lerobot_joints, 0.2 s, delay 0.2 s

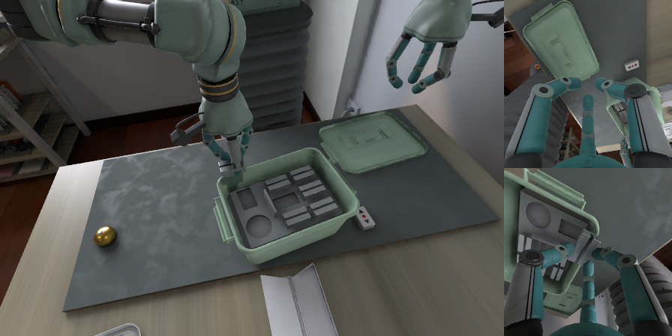R joints 97 33 -99 98 -117 101 32, 517 -153 184, 2 0 -100, -100 -4 -2, 24, tips 0 -31 147, 11 8 147, -13 8 147. L joints 89 42 -72 102 -138 135 17, 495 222 261, 0 0 -100, 99 12 0, 23, tips 0 20 146, 17 -10 146, -17 -10 146. Torso joints 343. Base. Camera 863 -173 554, -64 10 -76, 24 97 -7
{"right_j1.pos": 96.6, "right_j2.pos": 33.0, "right_j3.pos": -98.8, "right_j4.pos": 98.1, "right_j5.pos": -117.4, "right_j6.pos": 100.5, "right_j7.pos": 31.5, "right_grip.pos": 17, "right_thumb_x.pos": 0.0, "right_thumb_y.pos": -31.1, "right_thumb_z.pos": 147.0, "right_index_x.pos": 11.2, "right_index_y.pos": 8.3, "right_index_z.pos": 147.1, "right_middle_x.pos": -12.8, "right_middle_y.pos": 8.2, "right_middle_z.pos": 147.3, "left_j1.pos": 88.7, "left_j2.pos": 41.7, "left_j3.pos": -72.4, "left_j4.pos": 102.2, "left_j5.pos": -138.4, "left_j6.pos": 135.3, "left_j7.pos": 16.7, "left_grip.pos": 17, "left_thumb_x.pos": 0.0, "left_thumb_y.pos": 19.6, "left_thumb_z.pos": 146.4, "left_index_x.pos": 17.3, "left_index_y.pos": -9.5, "left_index_z.pos": 146.3, "left_middle_x.pos": -17.2, "left_middle_y.pos": -9.8, "left_middle_z.pos": 146.4, "t1.pos": 343.0, "forward.pos": 0.0, "left.pos": 0.0, "turn_left.pos": 0.0}

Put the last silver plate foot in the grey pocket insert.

{"right_j1.pos": 95.3, "right_j2.pos": 17.7, "right_j3.pos": -98.3, "right_j4.pos": 80.2, "right_j5.pos": -116.1, "right_j6.pos": 99.3, "right_j7.pos": 25.9, "right_grip.pos": 7, "right_thumb_x.pos": 0.0, "right_thumb_y.pos": -21.3, "right_thumb_z.pos": 143.8, "right_index_x.pos": 8.4, "right_index_y.pos": 2.7, "right_index_z.pos": 144.8, "right_middle_x.pos": -9.9, "right_middle_y.pos": 1.7, "right_middle_z.pos": 144.8, "left_j1.pos": 88.6, "left_j2.pos": 41.7, "left_j3.pos": -72.3, "left_j4.pos": 102.3, "left_j5.pos": -138.4, "left_j6.pos": 135.3, "left_j7.pos": 16.8, "left_grip.pos": 16, "left_thumb_x.pos": 0.0, "left_thumb_y.pos": 19.5, "left_thumb_z.pos": 145.6, "left_index_x.pos": 17.2, "left_index_y.pos": -9.6, "left_index_z.pos": 146.3, "left_middle_x.pos": -17.2, "left_middle_y.pos": -10.0, "left_middle_z.pos": 146.4, "t1.pos": 343.0, "forward.pos": -0.1, "left.pos": 0.0, "turn_left.pos": 0.0}
